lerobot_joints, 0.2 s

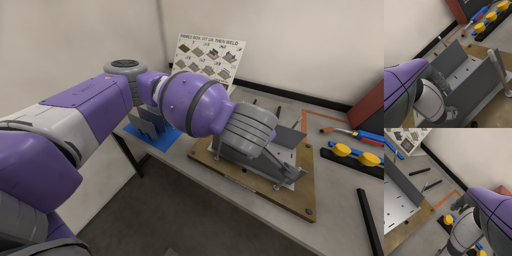R joints 106 67 -46 118 80 -88 29, 490 -251 251, 0 0 -100, 96 30 0, 72, tips 15 -12 123, 16 105 124, 6 44 74, -10 40 66. L joints 114 32 -90 130 40 -87 84, 461 -1 98, 11 -2 -99, -96 25 -11, 21, tips 15 -29 124, 21 -66 126, 4 -65 125, -12 -63 122. Torso joints 373. Base. Camera 172 42 432, 60 36 -71, 52 -85 0
{"right_j1.pos": 106.0, "right_j2.pos": 67.0, "right_j3.pos": -45.6, "right_j4.pos": 118.0, "right_j5.pos": 80.4, "right_j6.pos": -88.0, "right_j7.pos": 29.2, "right_grip.pos": 75, "right_thumb_x.pos": 15.3, "right_thumb_y.pos": -12.1, "right_thumb_z.pos": 123.1, "right_index_x.pos": 15.5, "right_index_y.pos": 105.3, "right_index_z.pos": 123.9, "right_middle_x.pos": 6.0, "right_middle_y.pos": 43.6, "right_middle_z.pos": 74.4, "right_ring_x.pos": -9.8, "right_ring_y.pos": 40.4, "right_ring_z.pos": 66.1, "left_j1.pos": 113.5, "left_j2.pos": 31.7, "left_j3.pos": -90.1, "left_j4.pos": 129.9, "left_j5.pos": 39.6, "left_j6.pos": -86.8, "left_j7.pos": 84.3, "left_grip.pos": 22, "left_thumb_x.pos": 15.3, "left_thumb_y.pos": -29.2, "left_thumb_z.pos": 123.9, "left_index_x.pos": 20.6, "left_index_y.pos": -65.6, "left_index_z.pos": 125.7, "left_middle_x.pos": 3.5, "left_middle_y.pos": -64.6, "left_middle_z.pos": 125.0, "left_ring_x.pos": -12.1, "left_ring_y.pos": -62.8, "left_ring_z.pos": 121.7, "t1.pos": 373.3, "forward.pos": 0.0, "left.pos": 0.0, "turn_left.pos": 0.0}

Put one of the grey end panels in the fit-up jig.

{"right_j1.pos": 106.0, "right_j2.pos": 67.0, "right_j3.pos": -45.6, "right_j4.pos": 118.0, "right_j5.pos": 80.4, "right_j6.pos": -88.1, "right_j7.pos": 29.2, "right_grip.pos": 74, "right_thumb_x.pos": 15.6, "right_thumb_y.pos": -11.3, "right_thumb_z.pos": 123.3, "right_index_x.pos": 15.5, "right_index_y.pos": 105.3, "right_index_z.pos": 123.9, "right_middle_x.pos": 6.0, "right_middle_y.pos": 43.6, "right_middle_z.pos": 74.3, "right_ring_x.pos": -9.8, "right_ring_y.pos": 40.5, "right_ring_z.pos": 66.1, "left_j1.pos": 113.6, "left_j2.pos": 31.7, "left_j3.pos": -90.0, "left_j4.pos": 130.0, "left_j5.pos": 39.8, "left_j6.pos": -86.9, "left_j7.pos": 84.2, "left_grip.pos": 23, "left_thumb_x.pos": 15.1, "left_thumb_y.pos": -28.3, "left_thumb_z.pos": 124.0, "left_index_x.pos": 20.5, "left_index_y.pos": -65.0, "left_index_z.pos": 125.9, "left_middle_x.pos": 3.5, "left_middle_y.pos": -64.9, "left_middle_z.pos": 125.0, "left_ring_x.pos": -12.6, "left_ring_y.pos": -65.3, "left_ring_z.pos": 121.9, "t1.pos": 373.3, "forward.pos": 0.0, "left.pos": 0.0, "turn_left.pos": 0.0}
